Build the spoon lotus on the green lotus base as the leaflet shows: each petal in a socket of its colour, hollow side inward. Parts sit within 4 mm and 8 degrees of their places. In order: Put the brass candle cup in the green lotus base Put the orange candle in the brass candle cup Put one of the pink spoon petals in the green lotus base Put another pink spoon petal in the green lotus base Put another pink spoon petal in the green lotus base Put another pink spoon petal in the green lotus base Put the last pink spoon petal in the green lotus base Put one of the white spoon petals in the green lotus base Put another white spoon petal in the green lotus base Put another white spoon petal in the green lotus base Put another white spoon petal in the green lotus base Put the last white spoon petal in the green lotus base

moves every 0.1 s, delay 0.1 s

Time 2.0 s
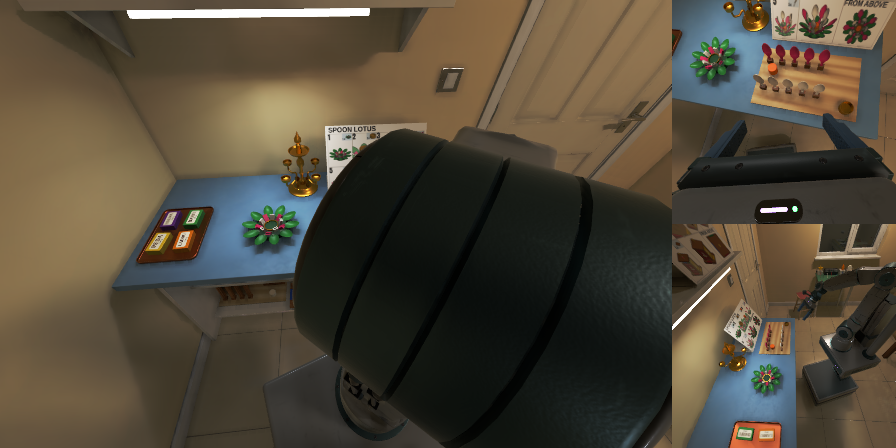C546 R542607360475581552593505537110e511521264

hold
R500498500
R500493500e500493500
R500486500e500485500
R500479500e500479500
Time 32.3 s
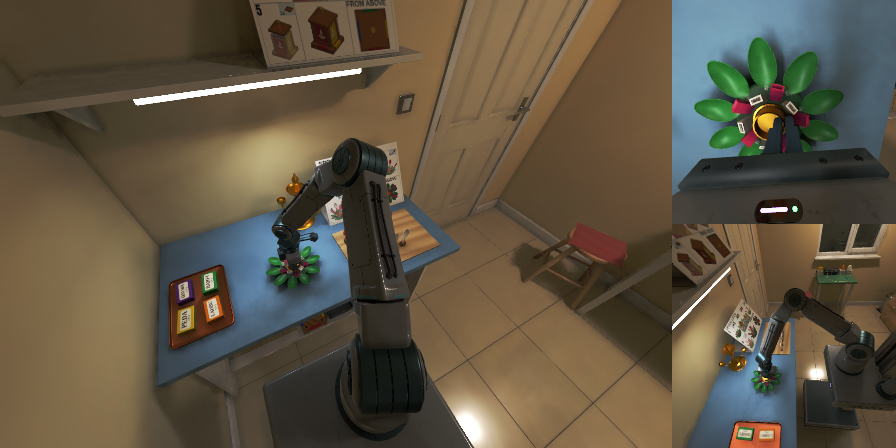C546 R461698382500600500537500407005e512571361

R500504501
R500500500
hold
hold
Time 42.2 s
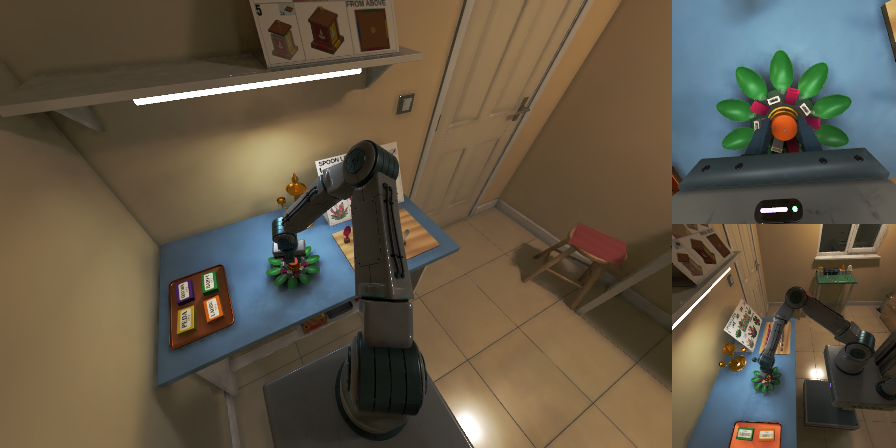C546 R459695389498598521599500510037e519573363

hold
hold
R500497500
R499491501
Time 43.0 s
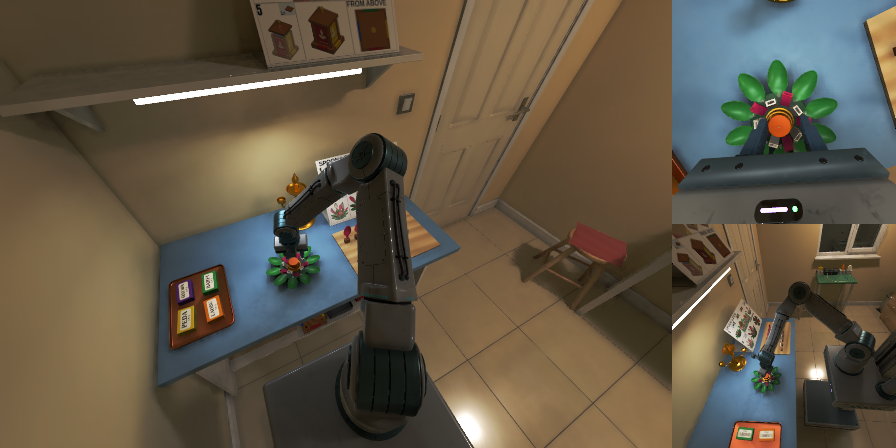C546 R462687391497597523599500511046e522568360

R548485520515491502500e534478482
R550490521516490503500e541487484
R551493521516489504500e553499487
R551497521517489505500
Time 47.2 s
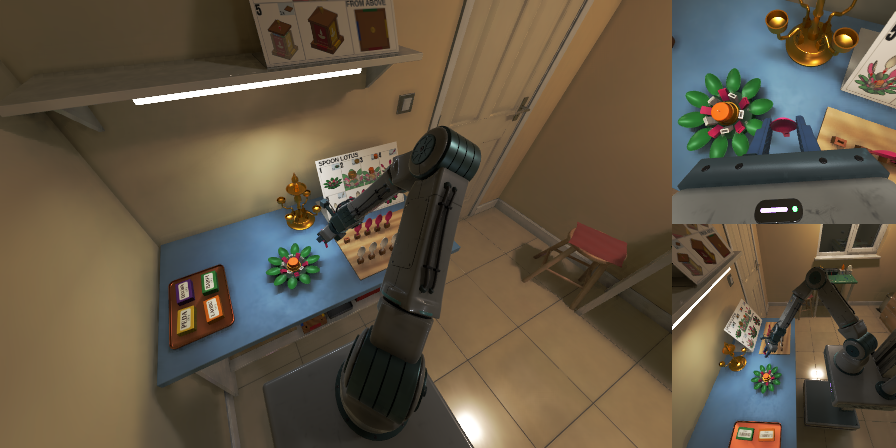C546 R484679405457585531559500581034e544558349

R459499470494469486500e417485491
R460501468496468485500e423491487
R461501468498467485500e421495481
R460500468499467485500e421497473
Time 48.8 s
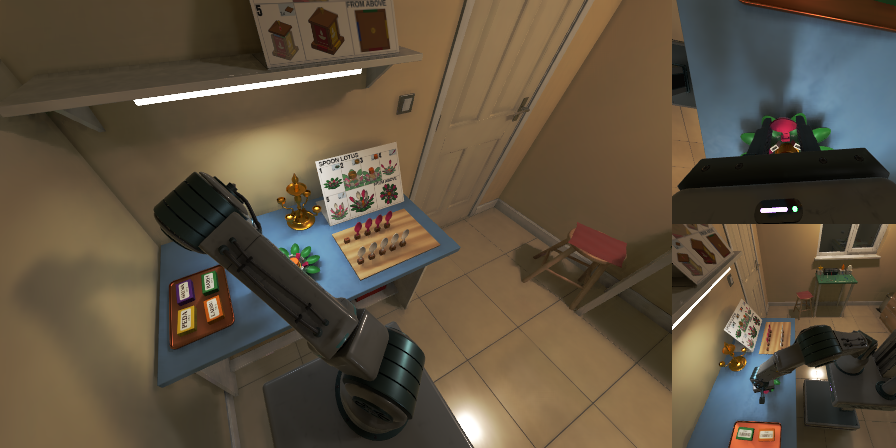C546 R438689370503600502436501577034e452562316

Re501500501
R501500501
hold
hold
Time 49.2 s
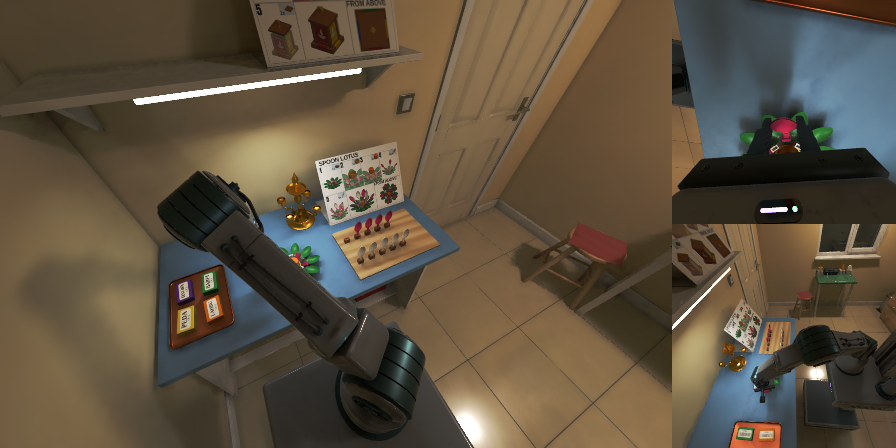C546 R439690370503600502436500577034e452562317

hold
R500500500500501500500
R501500500499502499500
R502500501498502499500
R503502502
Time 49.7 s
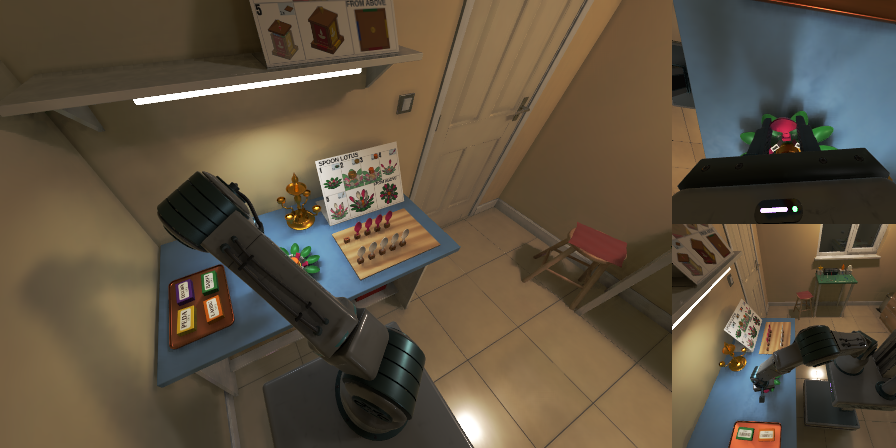C546 R439689371504600501438502578034e452562317

R504503502
R504504502
R504503502
R504503503
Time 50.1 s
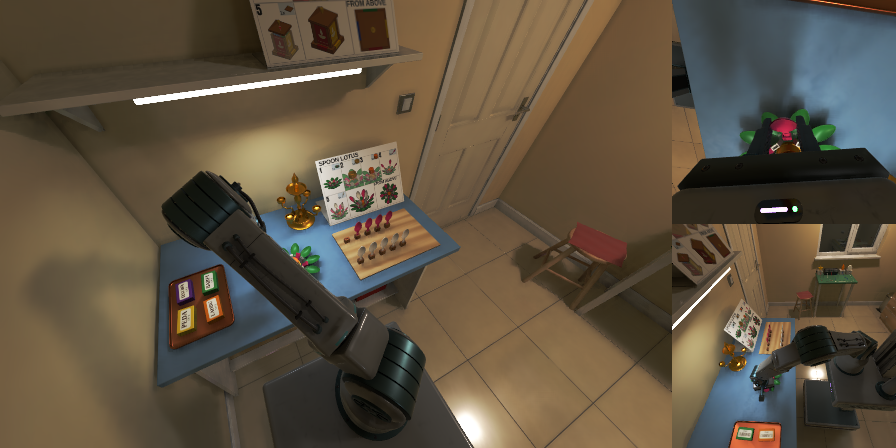C546 R440691371504600500438502579034e452563318

R503503503
R503504502
R503504502
R503503502
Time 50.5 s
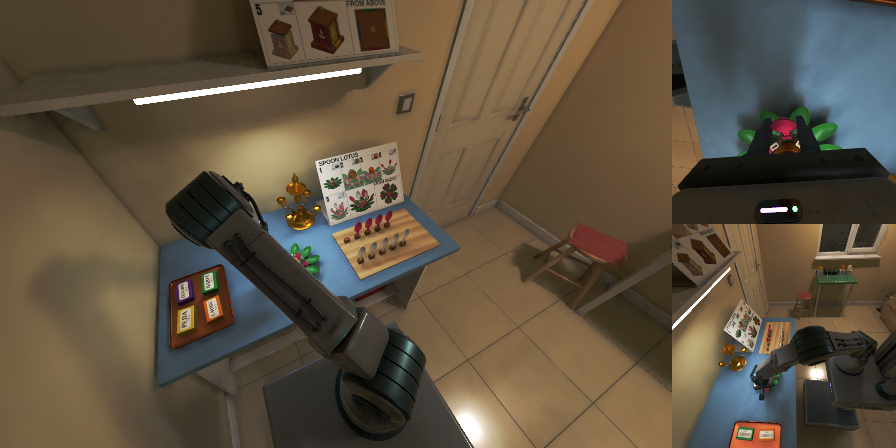C546 R441692372504600500438502579034e453564320

R502502502
R501501501
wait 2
R501501501500500500515
R501501501500500500511
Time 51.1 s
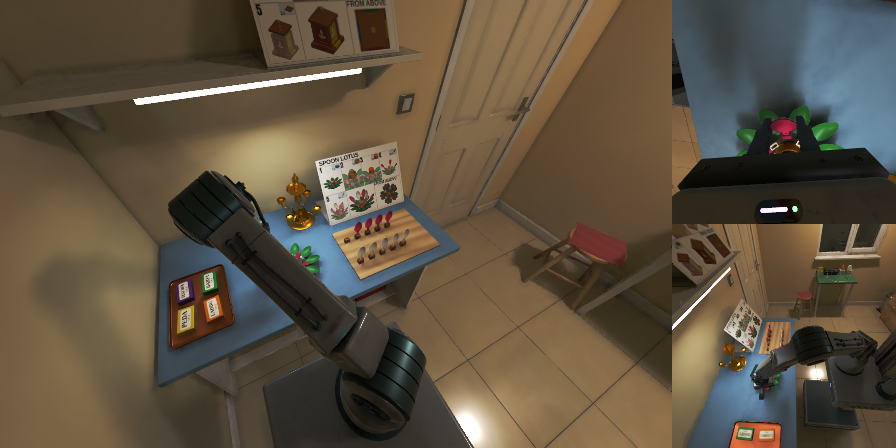C546 R442693373504600500438502579034e453565321

hold
hold
R500495499
R501488500
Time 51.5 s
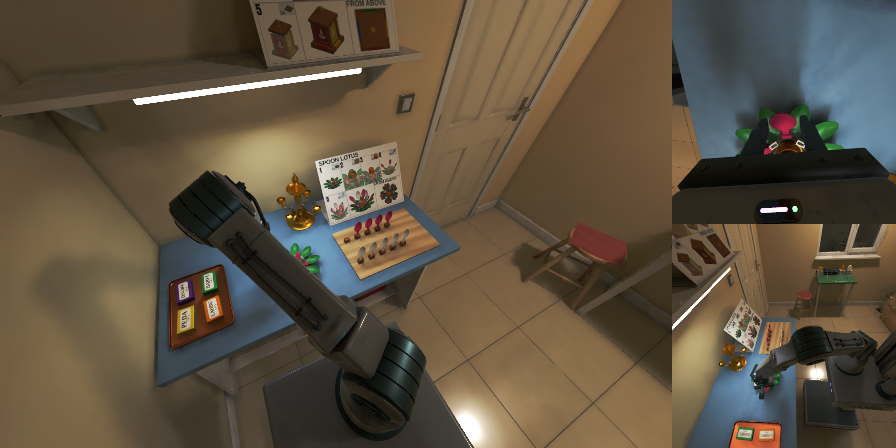C546 R442693373504600500438502579045e453565321

R506480502500501501500
R515474506499503501500
R527475513498509503500
R537481518496518507500
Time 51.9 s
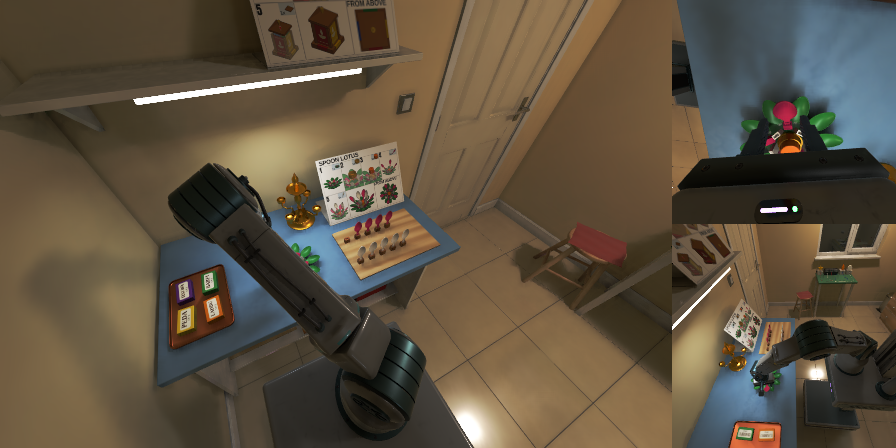C546 R445686374503600500440502580045e456559320

R542489521495526510500
R539494520495530512500
R537497519496531514500
R538497521498531514500
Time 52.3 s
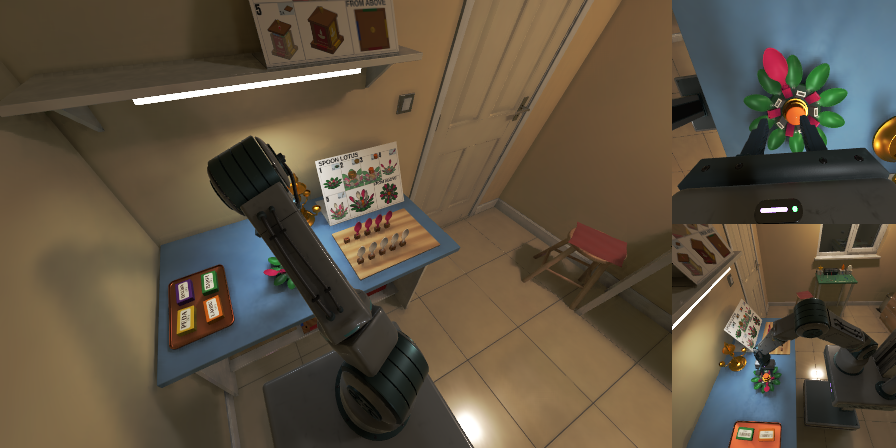C546 R460680382489599495468502595045e470554329

R540498522499531514500
R539499523501531514500
R540499523503531514500
R542499523504531514500e543498517
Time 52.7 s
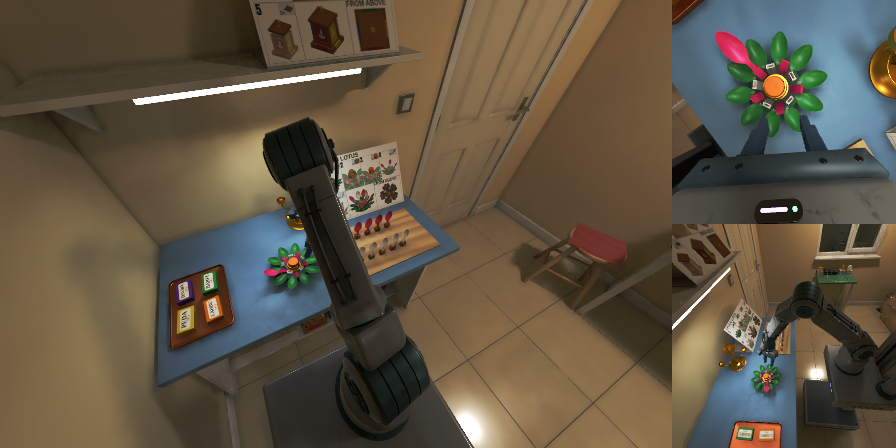C546 R476679391469595503512501599045e488551340

R543499524505531514500
R543499525507531513500
R543499525509531511500
R543499525510531510500
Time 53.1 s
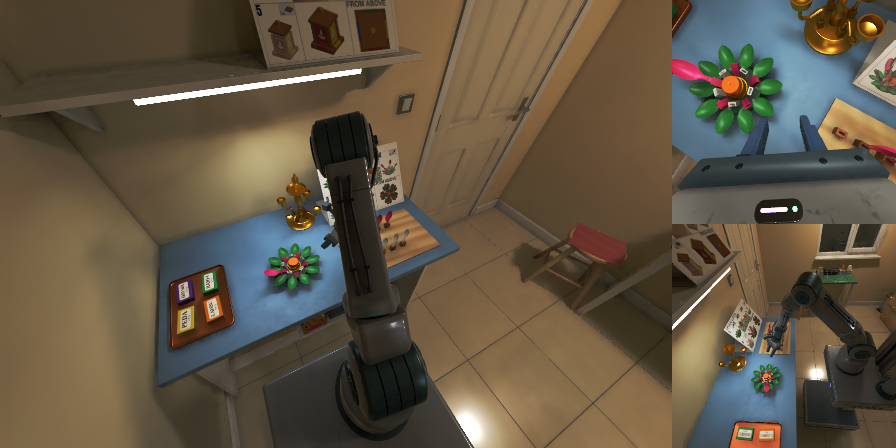C546 R493679401457586526554501584045e505551346

R545500527510531509500
R549503530510529508500
R548505531509522505500
R542506528506513503500
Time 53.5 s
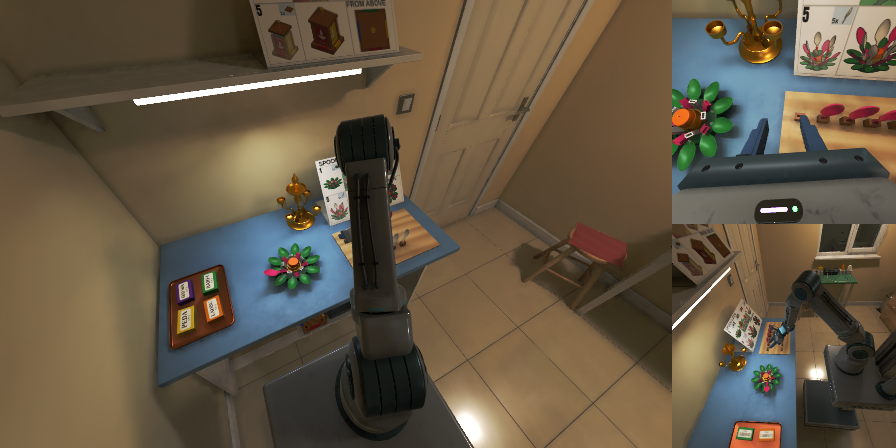C546 R512680412464575555584501554045e514555351

R528507522503506501500
R514508516
R503507510
R500505505
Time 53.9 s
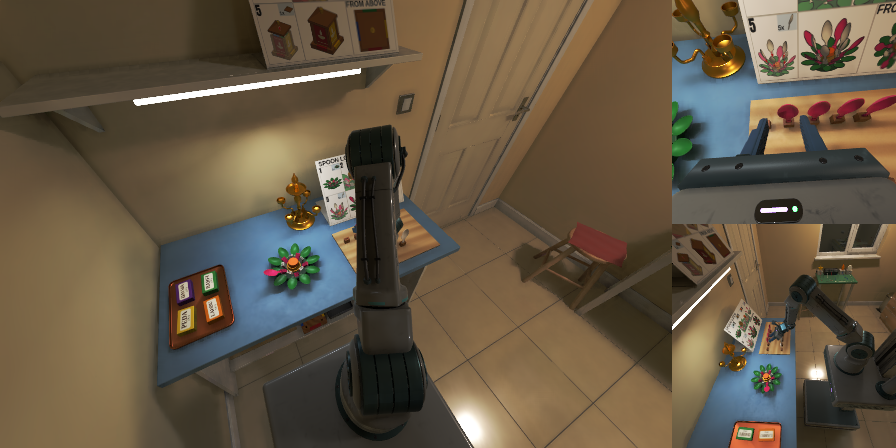C546 R524683422469571563590500543045e518561356

R500502503
R500501502
R500501501
hold
